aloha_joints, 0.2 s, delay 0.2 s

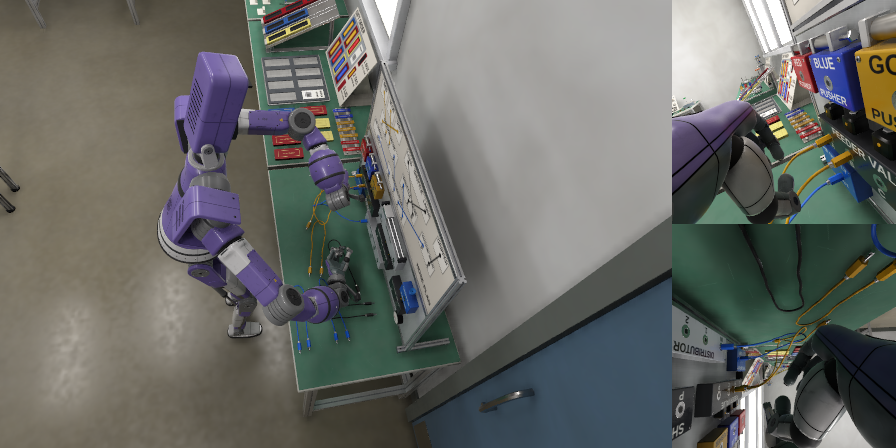R joints 69 54 -108 75 17 56 -107, 456 -150 146, 52 76 39, -32 60 -73, 6, tips 18 32 106, 18 62 107, 6 44 74, -10 41 66. L joints 98 3 -114 78 62 -115 165, 498 90 191, 28 30 -91, -5 -94 -32, 9, tips 18 -30 107, 18 -64 108, 7 -43 74, -10 -40 66. Torso joints 525. Base. Camera 153 -886 1576, 17 50 -85, 98 -19 8
[1.706, 0.050, -1.996, 1.361, 1.083, -2.013, 2.875, 0.09, 0.018, -0.030, 0.107, 0.018, -0.064, 0.108, 0.007, -0.043, 0.074, -0.010, -0.040, 0.066, 1.213, 0.938, -1.877, 1.314, 0.298, 0.980, -1.872, 0.07, 0.018, 0.032, 0.106, 0.018, 0.062, 0.107, 0.006, 0.044, 0.074, -0.010, 0.041, 0.066, 0.525, 0.000, 0.000, 0.000]

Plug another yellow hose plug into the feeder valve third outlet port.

[1.757, 0.124, -1.990, 1.690, 1.066, -1.955, 2.893, 0.09, 0.018, -0.029, 0.106, 0.018, -0.065, 0.108, 0.007, -0.043, 0.074, -0.010, -0.040, 0.066, 1.215, 0.940, -1.877, 1.318, 0.297, 0.976, -1.871, 0.07, 0.017, 0.031, 0.107, 0.018, 0.063, 0.108, 0.006, 0.044, 0.075, -0.010, 0.041, 0.066, 0.525, 0.000, 0.000, 0.000]
